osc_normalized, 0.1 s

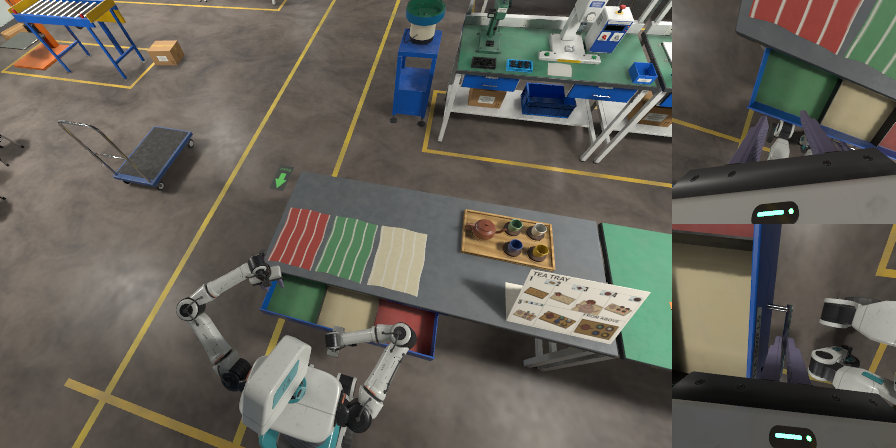R 311 -76 711, 15 0 -99, -99 1 -15, 10. L 429 252 966, 0 -1 -100, 48 -88 0, 60. Base. Camera 85 -253 2284, 48 21 -85, 27 -96 -8

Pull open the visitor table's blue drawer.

[-0.003, -0.001, 0.006, 0.000, 0.000, 0.000, 1.00, 0.000, 0.000, 0.000, 0.000, 0.000, 0.000, 0.06, 0.000, 0.000, 0.000]
